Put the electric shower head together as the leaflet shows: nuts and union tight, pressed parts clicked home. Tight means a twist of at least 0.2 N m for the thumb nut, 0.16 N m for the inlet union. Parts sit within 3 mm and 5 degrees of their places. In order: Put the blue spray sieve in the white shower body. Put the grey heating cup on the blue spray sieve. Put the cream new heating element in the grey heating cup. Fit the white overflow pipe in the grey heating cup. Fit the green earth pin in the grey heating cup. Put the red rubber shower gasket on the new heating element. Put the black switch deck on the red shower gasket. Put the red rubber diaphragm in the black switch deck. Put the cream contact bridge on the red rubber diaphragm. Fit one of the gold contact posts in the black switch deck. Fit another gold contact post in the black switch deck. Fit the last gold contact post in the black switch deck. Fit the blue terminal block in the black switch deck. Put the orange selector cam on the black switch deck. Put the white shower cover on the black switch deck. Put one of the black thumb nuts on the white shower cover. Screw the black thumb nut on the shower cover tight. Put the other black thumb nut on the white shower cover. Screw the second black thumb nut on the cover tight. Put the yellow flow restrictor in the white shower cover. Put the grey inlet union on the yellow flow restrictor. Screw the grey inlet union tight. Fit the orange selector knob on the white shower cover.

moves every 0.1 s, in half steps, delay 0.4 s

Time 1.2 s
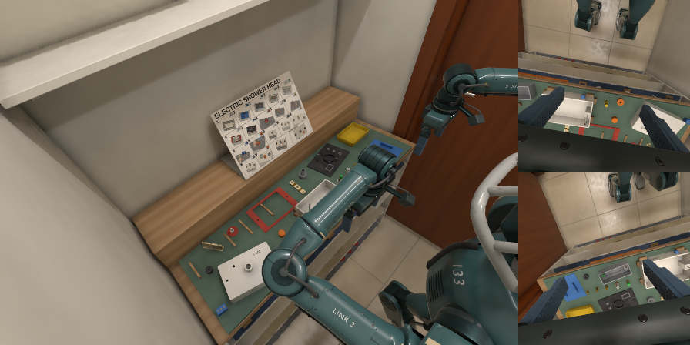C548 R615650405499600500422499437110e685599377 L549661349500600501422500437110e496629301

hold
B503498501
B510493502
B520485503
B530477505
B538472507
B544468508
B546466508
B546466508
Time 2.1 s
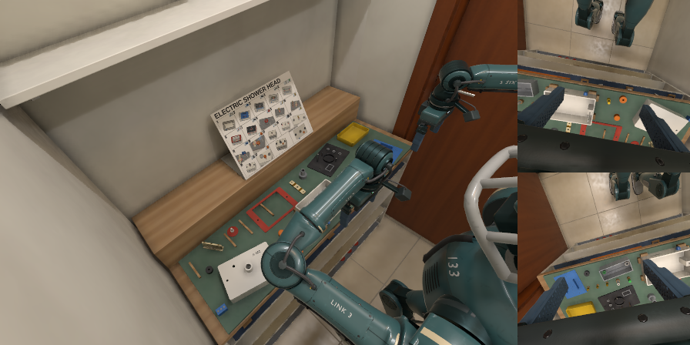C548 R614650411499600500423500436110e684599382 L549661354500600501423500437110e496629305

B543468508
B538472507
B531478505
B522484504
B511492502
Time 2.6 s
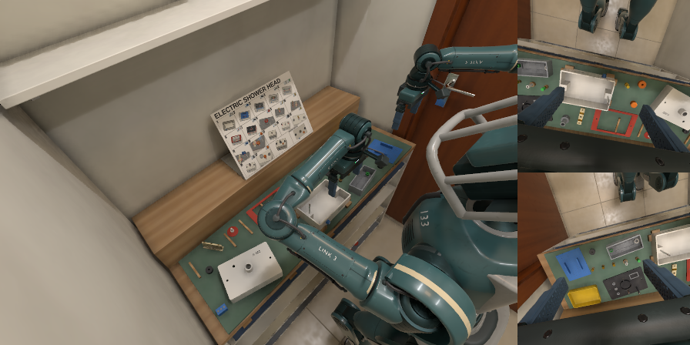C548 R609650440499600500425499434110e680599411 L545661382500600500424500434110e494629330

hold
hold
hold
hold
hold
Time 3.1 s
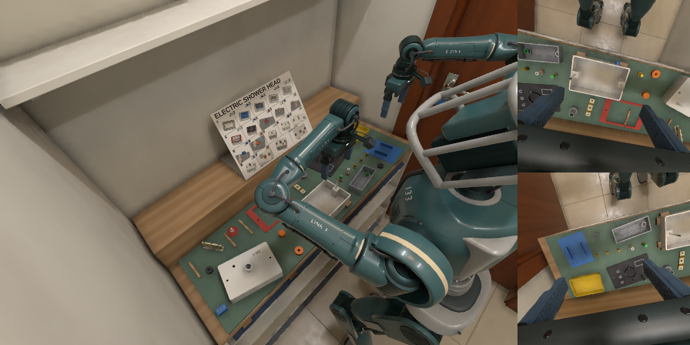C548 R605650455499600500426499433110e676599431 L543661396500600500425500433110e492629345

hold
L498502498
L486516495500506500500e491502486
L470536490500512500500e480498465
L449562481500520500500e469500442
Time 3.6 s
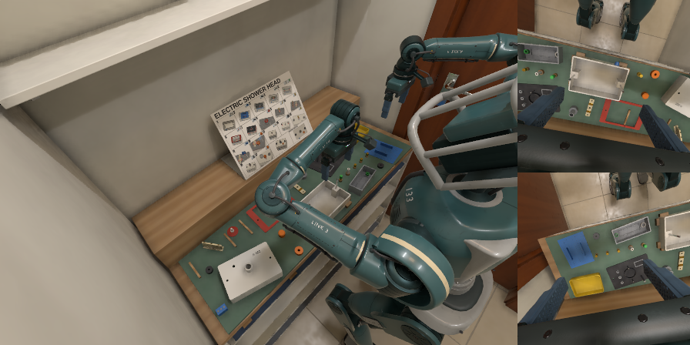C548 R605650454499600500426499433110e677599430 L543661395500600501425500433110e492629345

L431582474500526500500e461526434
L423592472500528500500e461550434
L425590474498528498500e467556438
L441572479498524500500
L459550484500516500500
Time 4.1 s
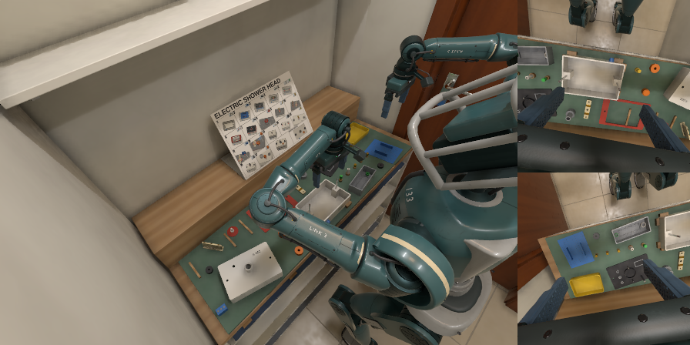C548 R605650454499600500426499433110e677599430 L535670393500600500419500442110e488629339

L480526491
L492508498500502500500
hold
hold
hold
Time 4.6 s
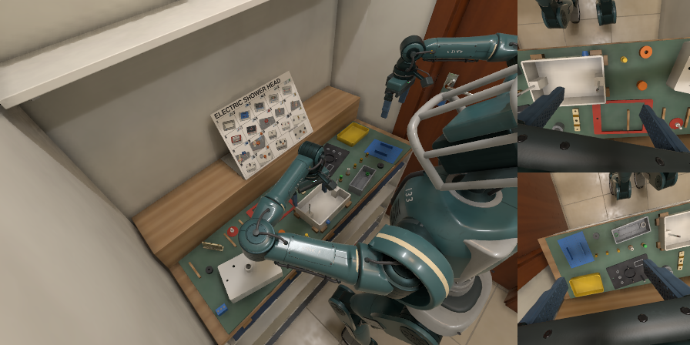C548 R605650454499600500426499433110e677599430 L520689387500600500409500459110e481640324

R502500502
R508502504500504502500
R516502509500506504500
R523504513500510506500e524514495
R529506518498512506500e530518494
R533510518496516508500e536528496
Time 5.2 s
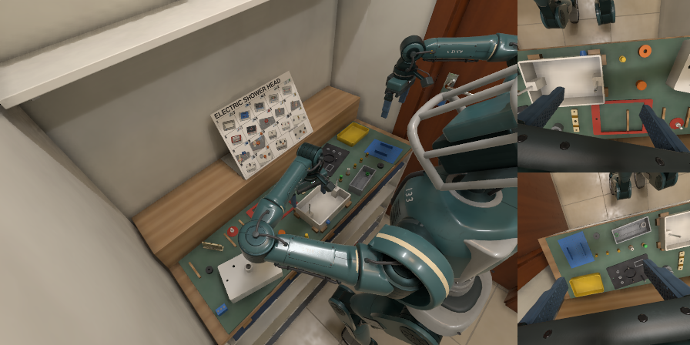C548 R606650455499600500426499433110e677599430 L520689387500600500409500459110e480641324

R537516520495518510500e542540496
R539522520495518512500e546548496
R537530518493518514500e546556498
R533538516491516514500e546566500
R525544511489514515500e538576506
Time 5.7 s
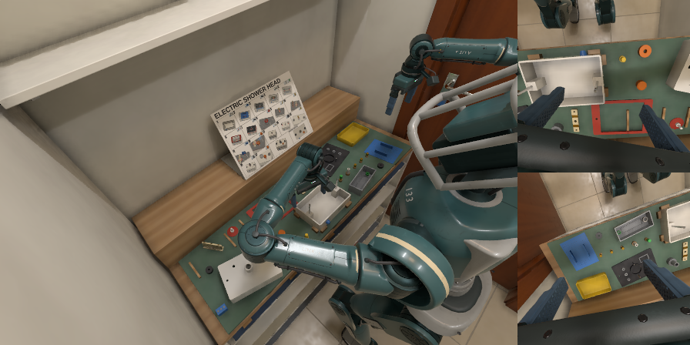C548 R613652458493600498419493442110e683604429 L520689387500600500409500459110e480641324

R514550507487512515500e530580510
R500556502485510515500e519584515
R484562495483506513500e507586522
R469562488483500513500e494590530
R453560482485496511500e480588537
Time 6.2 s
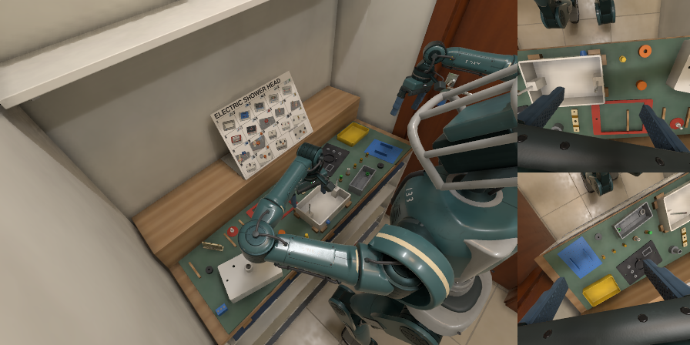C548 R621661462479598492413478455110e695620429 L520689387500600500409500459110e480641324

R435556475488490509500e464588542 Le502500500
R424550466488486507500e452582546
R412542457490482505500e431568551
R406536451494478502500e419552552
R405526445498474498500e411534551
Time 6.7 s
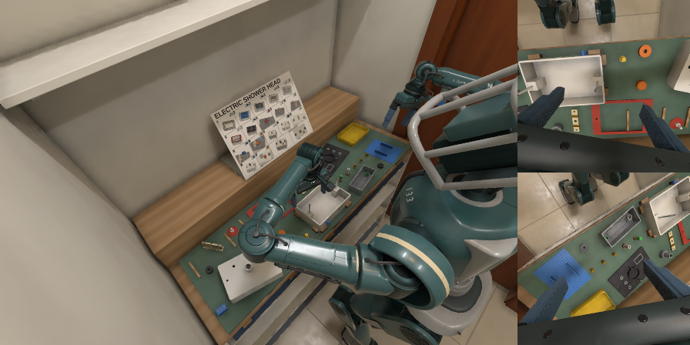C548 R613677460468592479416462461110e696643436 L520689387500600500409500459110e480641324

R407520441502472496500e407520547
R415514442506472494500e400504543
R423510442512472493500e400492537
R433506444516474491500e404484529
R441504449519476489500e407476523 L500500500
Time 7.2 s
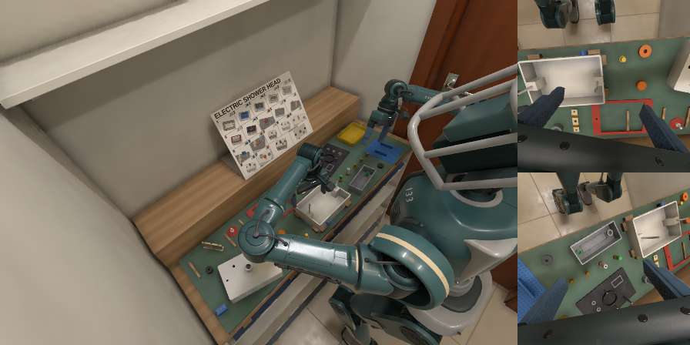C548 R590687448472591468425459448110e678659449 L520689387500600500409500459110e480641324

R450504457521478489500e417462518
R460504464522478491500e421460510
R469500470522482491500e432460504
R475500477522484491500e442460503
R481502483520488493500e454466500
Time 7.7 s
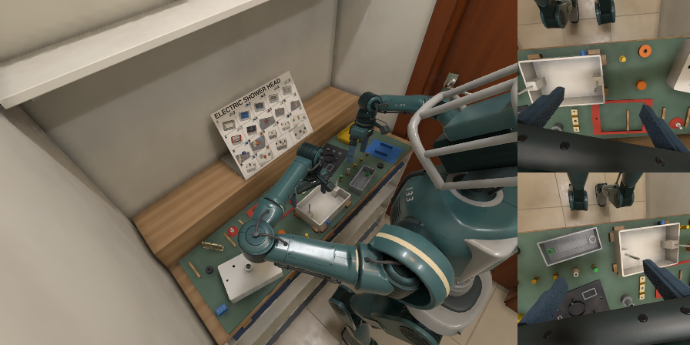C548 R571689433488596475437473427110e652657458 L520689387500600500409500459110e480641324

R485500487516490495500e464472498
R490498491512492497500e472476497
R494500496510496497500e480480497
R496500498506498498500
hold
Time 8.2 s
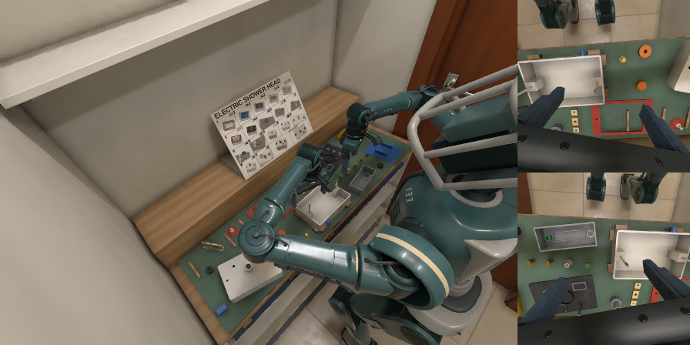C548 R564689427498600494448494415110e635647459 L520689387500600500409500459110e480641324

hold
R502498502500504500467 L498498500500500500460
R511488511500518500500 L480488497502496502460
R525480523500538500500 L454480492502488502460
R546496540498570500500 L419498484504478502460
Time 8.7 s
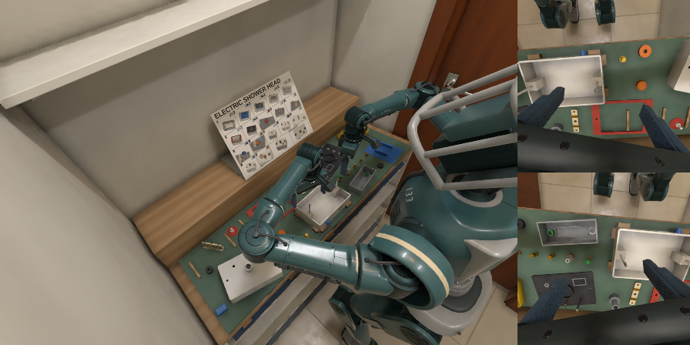C548 R562689426500600500450500413110e631643458 L520689387500600500409500459110e480641324

R561522555498598500500 L389526478504470502460
R571538564500610498500 L373544475504466502460
R571540566500612498500 L371546475504466504460
R571538566500614498500e593512487 L371546473504466504460
R573538564500614500500e589506479 L369544473504466504460
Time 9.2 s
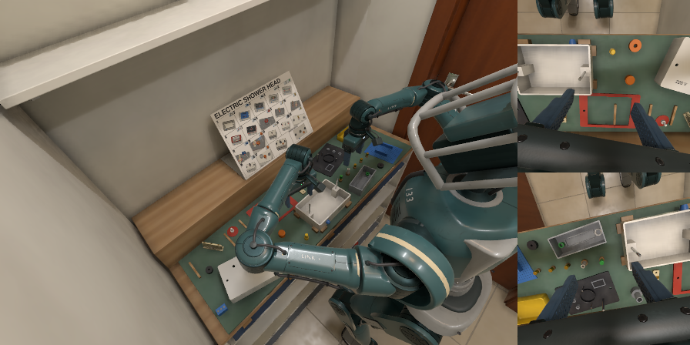C548 R569687432500600500422500437077e638642459 L508688385499600502414500449078e479641318

R571538564500612500500 L371544473504466506500e500514468
R569538566500612500500 L371544473504466506500e503512480
R569536566500612498500 L371542477504466506500
R571538566500612498500 L371544475504464506500
R571538566500612500500 L371544475504466508500
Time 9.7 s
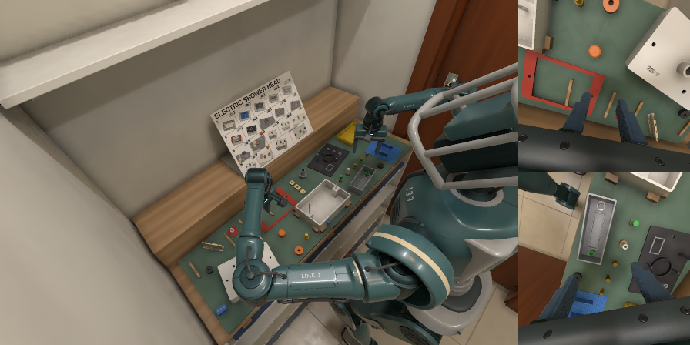C548 R588698449499600500406499533077e662646456 L474700378496600504433500425033e478647302

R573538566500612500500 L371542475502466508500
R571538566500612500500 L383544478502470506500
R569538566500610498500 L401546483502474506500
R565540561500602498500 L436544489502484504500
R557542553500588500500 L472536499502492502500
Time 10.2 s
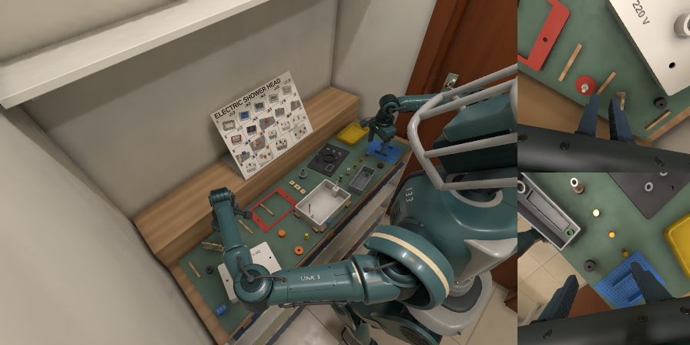C548 R606707467499600500478500598077e679649449 L440711371490599505460500409016e478651300

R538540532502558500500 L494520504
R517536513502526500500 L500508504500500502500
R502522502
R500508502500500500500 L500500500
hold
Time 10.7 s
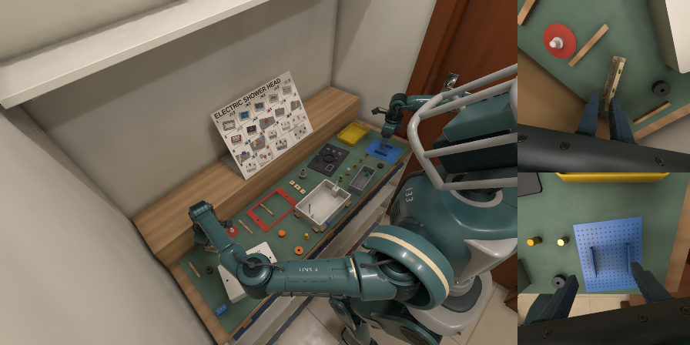C548 R623718482499600500562500578077e687650444 L423721367487599504475500403016e478656309

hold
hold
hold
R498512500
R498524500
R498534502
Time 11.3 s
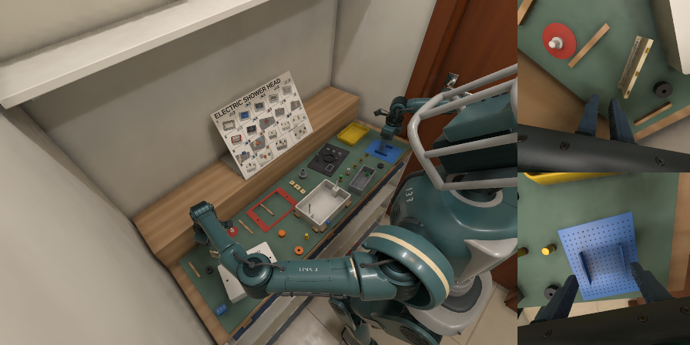C548 R624722483500600501567500575077e687651443 L423722368486599503475500403016e478656309

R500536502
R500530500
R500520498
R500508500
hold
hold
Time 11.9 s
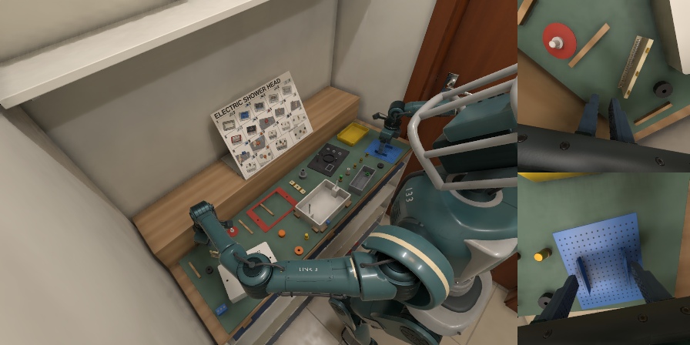C548 R623728483500600500566500575077e686652444 L423722368486599504475500403016e478656309

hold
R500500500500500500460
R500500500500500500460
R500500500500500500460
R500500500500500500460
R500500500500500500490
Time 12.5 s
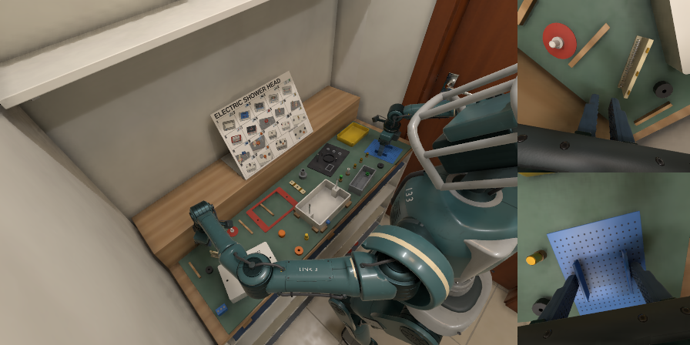C548 R623731483500600500566500575077e685653445 L423722368486599504475500403016e478656309

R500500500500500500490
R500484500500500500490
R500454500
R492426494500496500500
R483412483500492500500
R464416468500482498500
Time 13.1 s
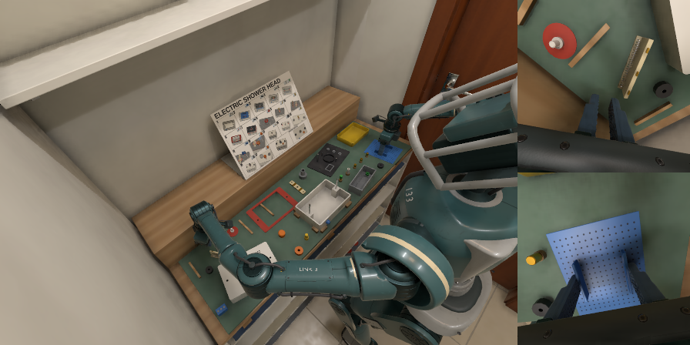C548 R623731483500600500566500575067e685653445 L423722368486599504475500403016e478656309

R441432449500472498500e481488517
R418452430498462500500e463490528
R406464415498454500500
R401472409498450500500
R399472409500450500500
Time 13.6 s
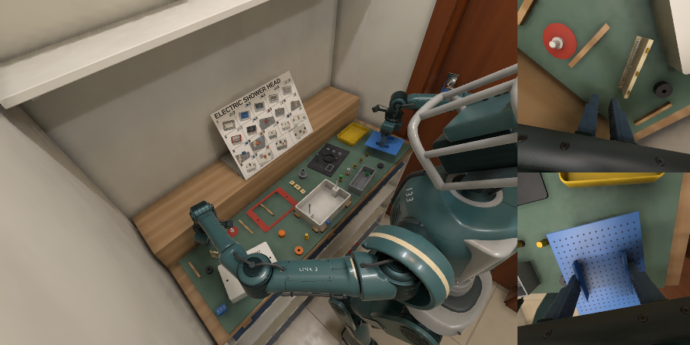C548 R618712478500600501559499580067e687650444 L423722368486599504475500403016e478656309

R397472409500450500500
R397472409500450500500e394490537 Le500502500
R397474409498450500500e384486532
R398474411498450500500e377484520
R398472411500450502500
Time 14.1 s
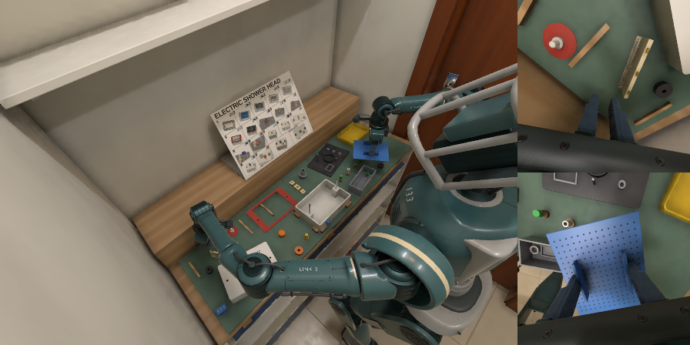C548 R593703456500600501522499598067e672649452 L423722368486599503475500403016e478656309

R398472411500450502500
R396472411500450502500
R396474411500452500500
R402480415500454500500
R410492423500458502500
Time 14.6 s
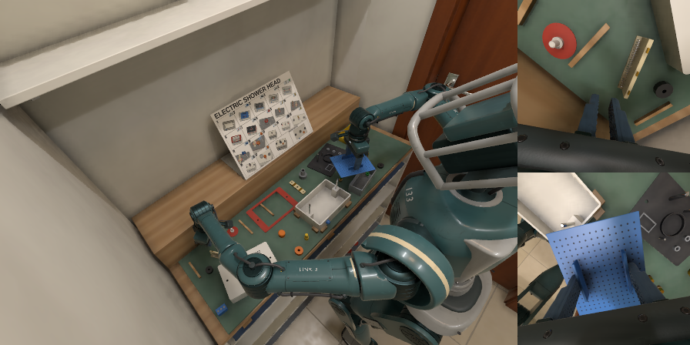C548 R567696432500600501476499597067e641646459 L423722368486599503475500403016e478656309

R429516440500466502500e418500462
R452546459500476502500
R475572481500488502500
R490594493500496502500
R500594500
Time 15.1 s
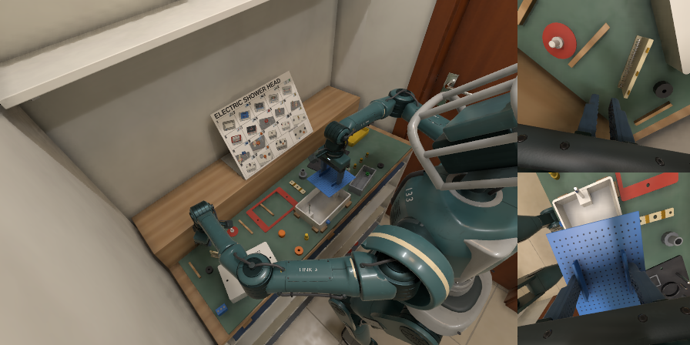C548 R542691410500600500439500579067e608643452 L423722368486599503475500403016e478656309

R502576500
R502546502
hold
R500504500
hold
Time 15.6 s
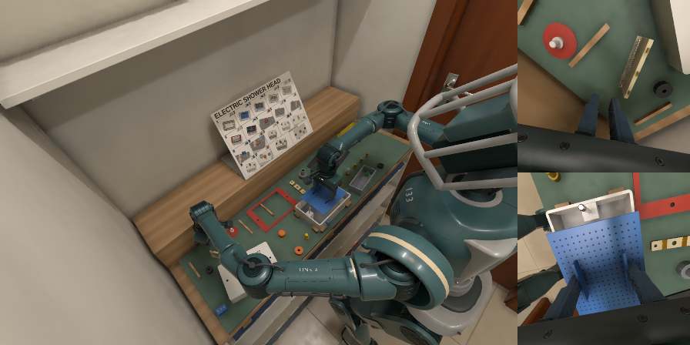C548 R537711406500600501433499574067e600652448 L423722368486599504475500403016e478656309

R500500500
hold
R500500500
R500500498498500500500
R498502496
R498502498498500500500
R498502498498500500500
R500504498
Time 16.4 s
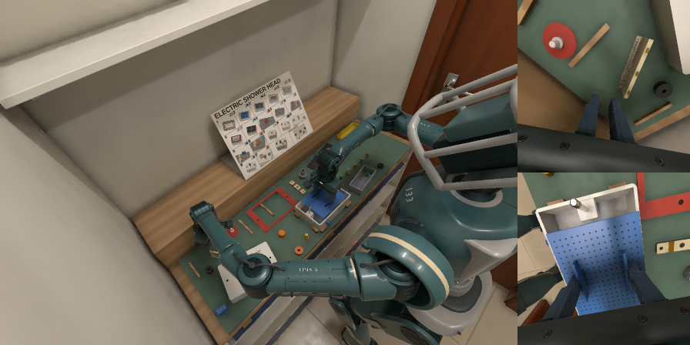C548 R537715406499600501433499574067e600655448 L423722368486599504475500403016e478656309

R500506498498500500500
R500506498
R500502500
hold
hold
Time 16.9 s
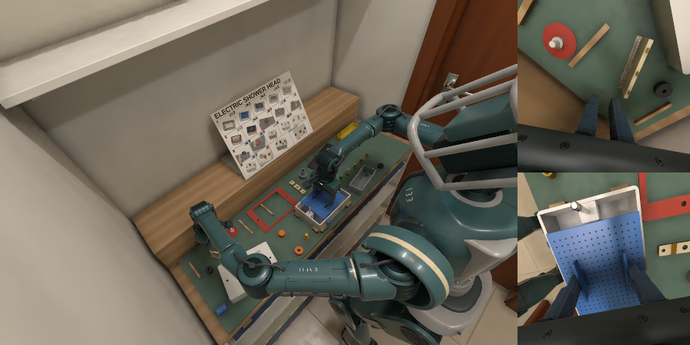C548 R537716405499600499433501574067e600656448 L423722368486599504475500403016e478656309

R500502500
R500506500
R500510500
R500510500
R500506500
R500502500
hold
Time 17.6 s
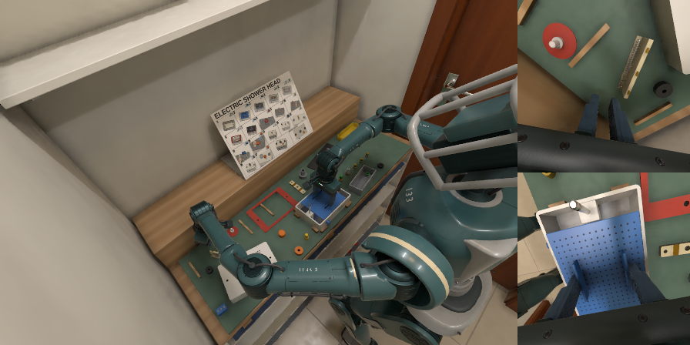C548 R537718405499600498433501574067e600657448 L423722368486599504475500403016e478656309

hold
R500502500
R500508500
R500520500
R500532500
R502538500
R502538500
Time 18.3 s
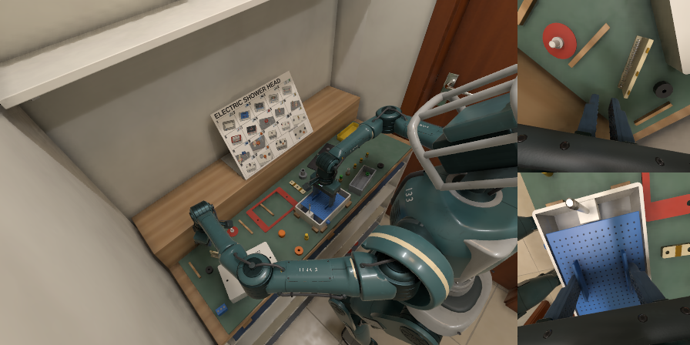C548 R537719405499600498433501574067e601657447 L423722368486599504475500403016e478656309

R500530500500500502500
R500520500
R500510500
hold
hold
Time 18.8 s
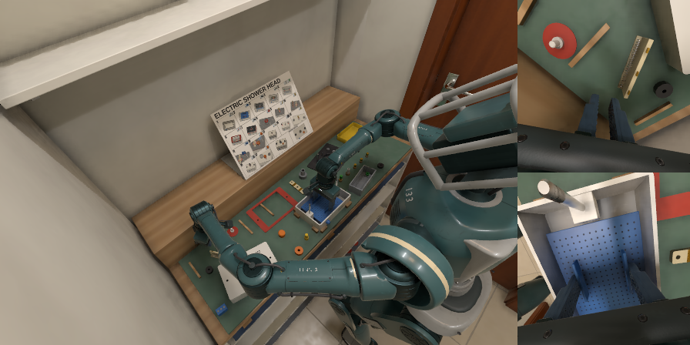C548 R537727405500600498433501575067e601661447 L423722368486599504475500403016e478656309

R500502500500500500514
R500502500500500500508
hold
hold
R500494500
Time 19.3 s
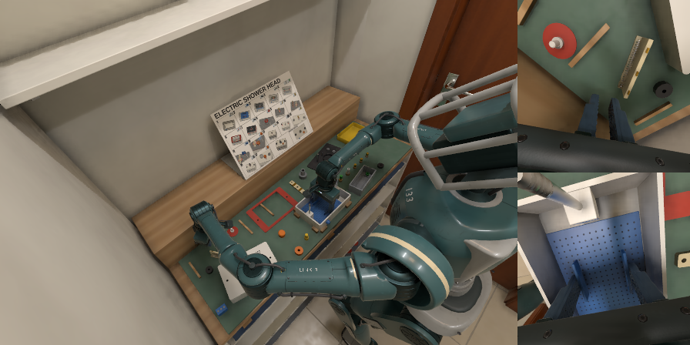C548 R537729405499600499433500575067e600663446 L423722368486599504475500403016e478656309

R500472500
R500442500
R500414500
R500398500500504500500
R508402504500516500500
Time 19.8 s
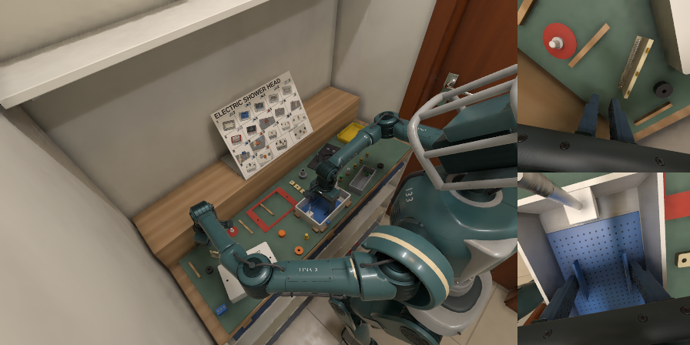C548 R537729405499600499433500575075e600663446 L423722368486599504475500403016e478656309

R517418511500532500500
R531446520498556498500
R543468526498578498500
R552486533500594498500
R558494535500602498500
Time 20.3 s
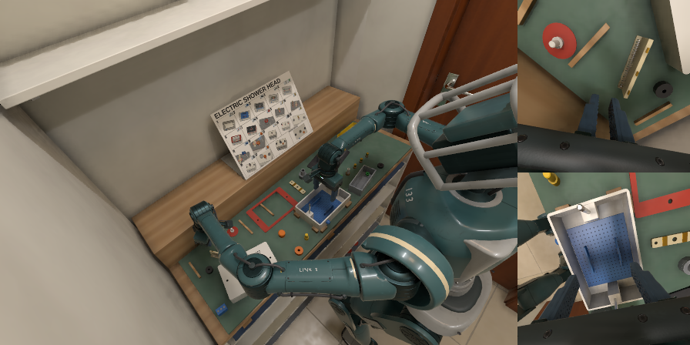C548 R538706406498600499439500579075e601652449 L423722368486599504475500403016e478656309

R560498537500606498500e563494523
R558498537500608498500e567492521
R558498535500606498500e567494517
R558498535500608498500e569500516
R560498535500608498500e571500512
